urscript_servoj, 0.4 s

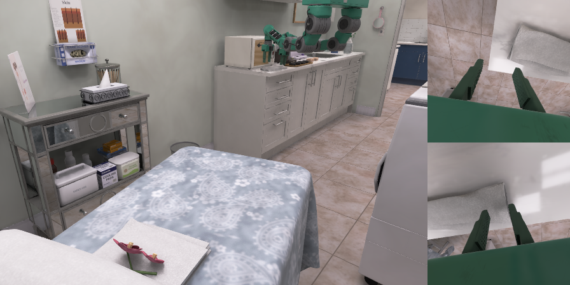R joints 15 30 40 33 139 131 119, 601 -365 165, 0 12 -99, 1 -99 -12, 38. L joints -28 39 36 33 129 136 157, 567 -62 222, 1 0 -100, 0 -100 0, 60. Torso joints 314. Base. Camera -952 2100 528, 65 -66 -37, -71 -70 1
servoj([0.2569, 0.5170, 0.6983, 0.5739, 2.4336, 2.2877, 2.0750]) # right
rq_move(161) # right
servoj([-0.4846, 0.6722, 0.6228, 0.5779, 2.2482, 2.3726, 2.7394]) # left
rq_move(107) # left
set_torso([0.314])
set_base([0.000, 0.000, 0.0000])

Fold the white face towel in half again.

servoj([0.2570, 0.5197, 0.6443, 0.5827, 2.4655, 2.2257, 2.1181]) # right
servoj([-0.3691, 0.4457, 0.8676, 0.6426, 2.1188, 2.5535, 2.4913]) # left
set_base([0.000, 0.000, 0.0001])
